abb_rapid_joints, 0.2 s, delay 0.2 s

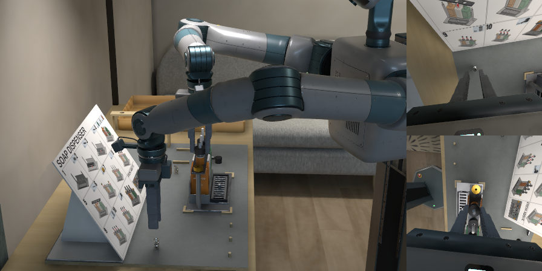R joints 99 35 -91 118 -81 90 -162, 515 -127 1021, 0 0 -100, 91 -42 0, 32. L joints 106 15 -123 78 -67 67 -147, 695 87 933, 0 0 -100, -36 -93 0, 28. Torso joints 701. Base. Camera 932 1351 1661, -26 -89 -37, -96 28 -1
T_ROB_R: MoveAbsJ [99.3,34.6,-90.9,117.7,-81.4,90.4,-162.3], vmax, fine, tool0;
T_ROB_R: g_MoveTo 32.0;
T_ROB_L: MoveAbsJ [106.1,14.9,-122.8,78.0,-67.4,66.6,-146.9], vmax, fine, tool0;
T_ROB_L: g_MoveTo 28.0;
Set_torso [700.5];
Set_base [0.0,0.0,0.0];

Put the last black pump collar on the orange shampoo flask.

T_ROB_R: MoveAbsJ [98.2,34.7,-91.4,118.0,-82.8,89.7,-162.1], vmax, fine, tool0;
T_ROB_R: g_MoveTo 0.2;
T_ROB_L: MoveAbsJ [106.1,14.8,-122.8,78.0,-67.4,66.7,-146.9], vmax, fine, tool0;
